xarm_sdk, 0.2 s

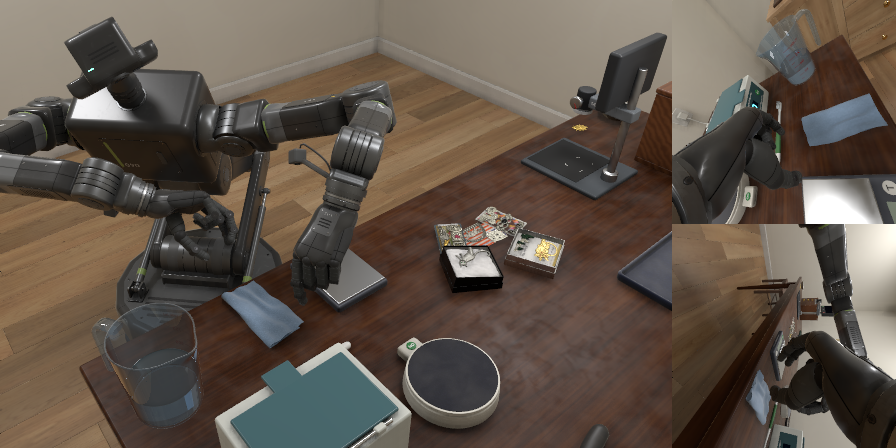R 514 278 72, 38 63 -68, -80 59 10, 40, tips 15 20 124, 24 74 125, 7 74 125, -10 40 66, -21 39 60. L 605 473 86, 2 0 -100, -91 41 -2, 43, tips 15 -6 124, 15 -85 125, 6 -43 74, -10 -40 66, -22 -39 60. Camera 1296 601 750, -78 -11 -61, -12 99 -1
right.set_servo_cartesian([513.6, 277.5, 72.4, 171.3, 46.6, -132.8])
right.set_gripper_position(351)
right.move_thumb(14.7, 19.6, 124.2)
right.move_index(24.0, 74.1, 125.3)
right.move_middle(6.7, 74.4, 125.3)
right.move_ring(-9.9, 40.0, 65.7)
right.move_little(-21.5, 39.0, 59.7)
left.set_servo_cartesian([604.9, 473.3, 85.7, -179.0, 0.4, -114.4])
left.set_gripper_position(383)
left.move_thumb(14.9, -5.7, 124.5)
left.move_index(15.0, -84.6, 125.2)
left.move_middle(6.0, -43.2, 74.4)
left.move_ring(-9.9, -40.1, 65.9)
left.move_little(-21.6, -39.0, 59.7)

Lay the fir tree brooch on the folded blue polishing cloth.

right.set_servo_cartesian([516.0, 267.5, 74.1, 171.2, 46.6, -132.9])
right.set_gripper_position(354)
right.move_thumb(14.8, 19.2, 124.2)
right.move_index(24.0, 73.8, 125.3)
right.move_middle(6.6, 74.9, 125.3)
right.move_ring(-9.9, 39.9, 65.8)
right.move_little(-20.9, 39.1, 59.1)
left.set_servo_cartesian([577.8, 514.3, 92.1, -179.3, 0.7, -104.4])
left.set_gripper_position(236)
left.move_thumb(14.9, -18.7, 124.5)
left.move_index(15.0, -72.6, 125.2)
left.move_middle(6.0, -43.2, 74.2)
left.move_ring(-9.9, -40.2, 65.7)
left.move_little(-21.4, -39.1, 59.8)
